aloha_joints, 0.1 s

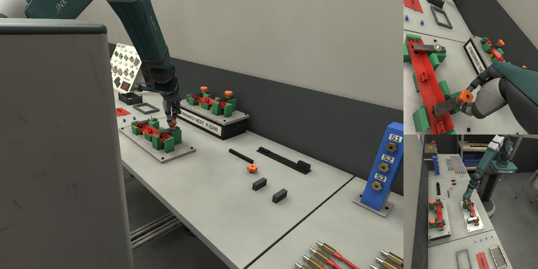R joints 49 48 93 3 0, 490 -480 91, 0 0 -100, 65 -76 0, 12, tips 13 28 124, 17 67 125, 7 43 72. Torso joints 736. Base. Camera -302 -76 445, 75 -51 -42, -55 -83 3
[0.863, 0.831, 1.619, 0.047, -0.001, 0.13, 0.013, 0.028, 0.124, 0.017, 0.067, 0.125, 0.007, 0.043, 0.072, 0.736, 0.000, 0.000, 0.000]

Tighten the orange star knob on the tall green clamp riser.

[0.863, 0.830, 1.619, 0.048, 0.000, 0.13, 0.017, 0.026, 0.124, 0.015, 0.069, 0.125, 0.007, 0.043, 0.072, 0.736, 0.000, 0.000, 0.000]
